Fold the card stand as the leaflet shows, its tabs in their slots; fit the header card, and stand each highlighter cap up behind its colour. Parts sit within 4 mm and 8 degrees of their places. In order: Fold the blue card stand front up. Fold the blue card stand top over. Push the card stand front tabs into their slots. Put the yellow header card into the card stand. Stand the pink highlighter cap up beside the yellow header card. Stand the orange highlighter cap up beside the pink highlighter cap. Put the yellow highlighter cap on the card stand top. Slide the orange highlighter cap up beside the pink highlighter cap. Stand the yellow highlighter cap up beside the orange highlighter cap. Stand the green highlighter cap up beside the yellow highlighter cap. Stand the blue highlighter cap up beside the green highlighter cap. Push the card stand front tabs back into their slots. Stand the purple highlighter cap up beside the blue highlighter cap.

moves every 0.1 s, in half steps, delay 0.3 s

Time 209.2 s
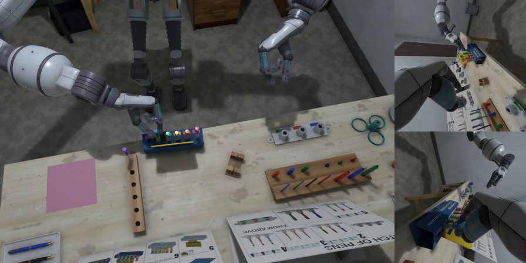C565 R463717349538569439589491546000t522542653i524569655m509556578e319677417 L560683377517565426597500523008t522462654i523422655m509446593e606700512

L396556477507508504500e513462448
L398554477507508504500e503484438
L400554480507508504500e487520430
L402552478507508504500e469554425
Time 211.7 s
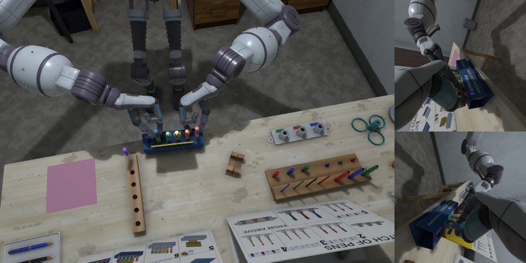C565 R463717349538569439589491546000t522542653i524570655m509556578e319677417 L496725356504576436599504510008t522462654i523422655m509446593e589717471

R500502500 L499510504
R499500502 L499510504
L501510504
R499500502 L501512504
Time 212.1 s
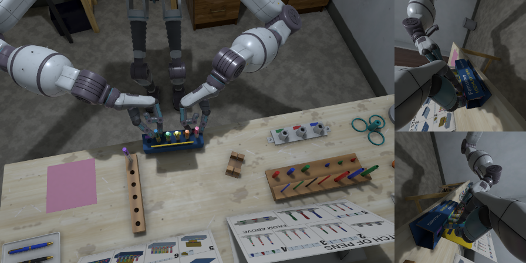C565 R463717349538569439589491546000t522542653i524570655m509556578e319677417 L497726356504576435599504510008t522462654i523422655m509446593e589718472

L501510502
R500498500 L499508502
Lt501500499i500501500
hold
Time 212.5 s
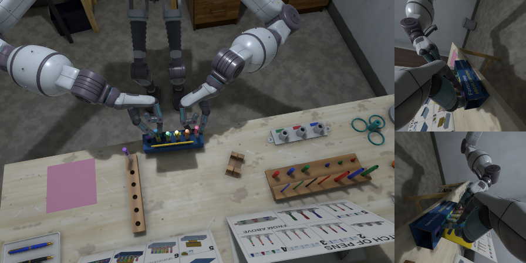C565 R463717350538569439589491546000t522542653i525569655m509556578e319677417 L497728357504576435599504510008t521462653i523422655m509446593e590718474

Lt502500500
hold
hold
L500506500
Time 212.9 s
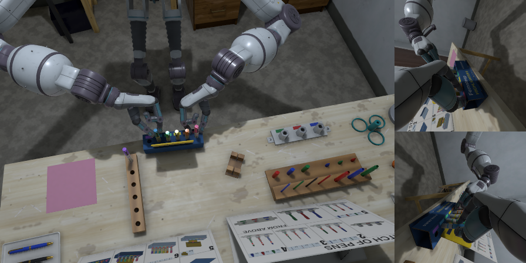C565 R463717350538570439589491546001t523542653i525569655m509556578e319677417 L497729357504576435599504510007t521462653i523422655m509446593e590718474

hold
Rt504525491
hold
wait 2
L501504498t502500500
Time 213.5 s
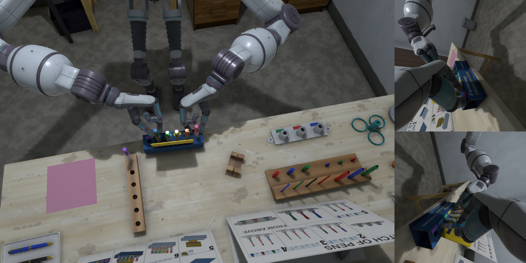C565 R463717350538570439589491546001t523542653i525569655m509556578e319677417 L497729357504576435599504510007t521462653i523422655m509446593e590718474

hold
L500506500
hold
Lt502501501
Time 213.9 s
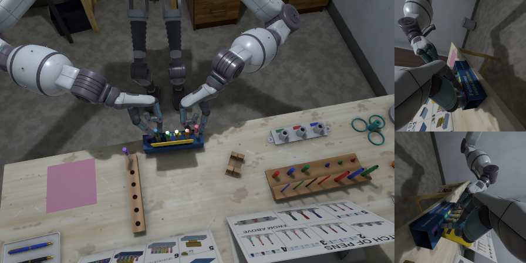C565 R463717350538570439589491546001t523542653i525569655m509556578e319677417 L497729357504576435599504510007t521461653i523422655m509446593e590718474

R500502500
hold
L501506498
Lt503501500
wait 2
L500508500i500499500
R500500500
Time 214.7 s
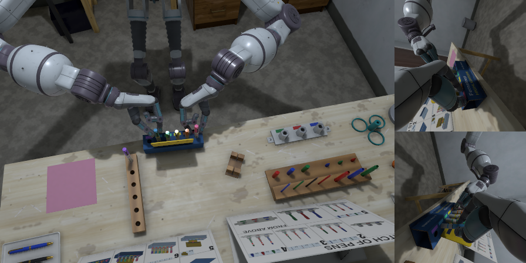C565 R463717350538570439589491546001t523542653i525569655m509556578e319677417 L497730357504576435599504510007t521461653i523422655m509446593e590718475

R501500502 L499508502t503501501
L499506502
R499500502 Lt504502501
L499506502
hold
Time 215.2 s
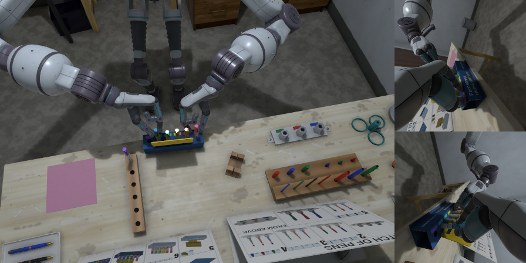C565 R463717350538570439589491546001t522542653i525569655m509556578e319677417 L496730358504576435599504510007t521461653i523422655m509446593e590718475

hold
R501502498 Lt505502500
hold
L500508500
R500500500 L499510502
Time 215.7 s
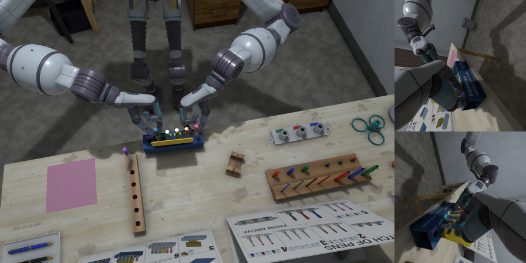C565 R463717351538569439589491546001t522542653i525569655m509556578e319677417 L496730358504576435599504510007t520462653i523422655m509446593e590718475

hold
R500500500 L499510504t506501500
R499500502 L498510506t506501501
hold
Lt503498500i501502500m500500499
